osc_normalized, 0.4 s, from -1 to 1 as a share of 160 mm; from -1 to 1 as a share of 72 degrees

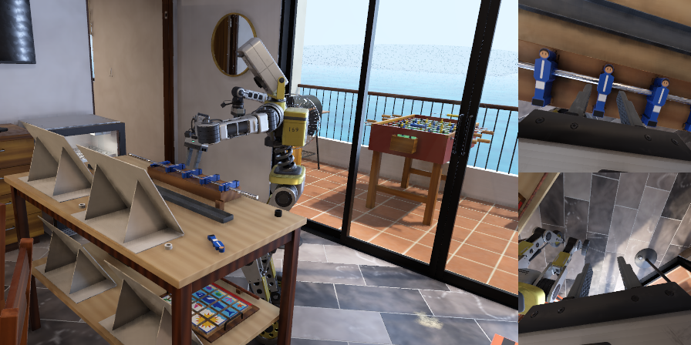R 299 -330 188, 0 0 -100, 51 -86 0, 46. L 378 240 107, 14 25 -96, 87 -49 0, 46. Base. Camera -208 1931 610, 15 -95 -29, -98 -17 5

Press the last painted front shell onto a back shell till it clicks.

[0.000, 0.000, 0.000, 0.000, 0.000, 0.000, 0.17, -0.002, 0.006, 0.029, 0.000, 0.000, 0.000, 0.16, 0.000, 0.000, 0.000]
